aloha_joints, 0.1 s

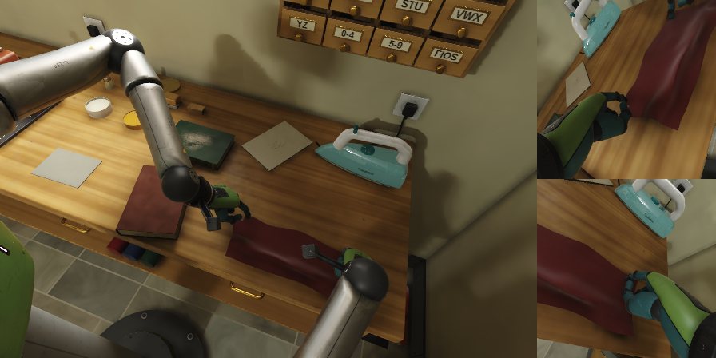R joints 63 16 -63 57 63 -62 -9, 686 -71 20, -11 -10 -99, 73 67 -15, 0, tips 33 78 94, 30 111 121, 5 40 64, -10 38 59, -22 38 55. L joints 84 43 -113 120 42 -76 108, 459 158 18, -13 -5 -99, -94 -30 14, 0, tips 33 -78 94, 29 -111 121, 6 -40 64, -10 -38 58, -22 -38 54. Camera 416 -225 696, 23 57 -79, 95 -31 6
[1.469, 0.751, -1.965, 2.097, 0.740, -1.333, 1.887, 0.00, 0.033, -0.078, 0.094, 0.029, -0.111, 0.121, 0.006, -0.040, 0.064, -0.010, -0.038, 0.058, -0.022, -0.038, 0.054, 1.104, 0.278, -1.096, 0.988, 1.092, -1.088, -0.158, 0.00, 0.033, 0.078, 0.094, 0.030, 0.111, 0.121, 0.005, 0.040, 0.064, -0.010, 0.038, 0.059, -0.022, 0.038, 0.055]

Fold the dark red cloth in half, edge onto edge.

[1.466, 0.749, -1.966, 2.085, 0.759, -1.324, 1.874, 0.00, 0.033, -0.078, 0.095, 0.028, -0.108, 0.122, 0.006, -0.040, 0.064, -0.010, -0.038, 0.058, -0.021, -0.038, 0.055, 1.113, 0.262, -1.092, 0.934, 1.102, -1.088, -0.192, 0.00, 0.033, 0.078, 0.094, 0.029, 0.110, 0.122, 0.005, 0.039, 0.065, -0.010, 0.038, 0.059, -0.022, 0.038, 0.055]
